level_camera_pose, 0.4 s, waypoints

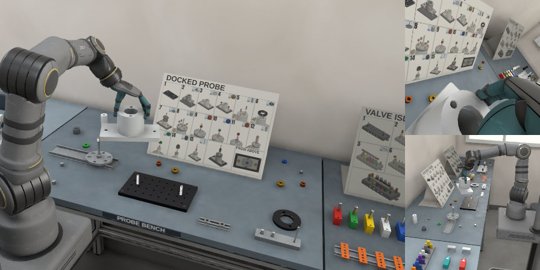R -167 505 1008, 0 100 1, 99 0 11, 74, tips 13 -4 105, 18 84 106, 3 82 105. Base. Camera 1592, 5 48 87, 100 -9 0
R458626502500600501599500511074t500500500i500500500m500500500 B500500500

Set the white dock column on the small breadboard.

R482627486501600500597500474059t501543498i498472502m501480498
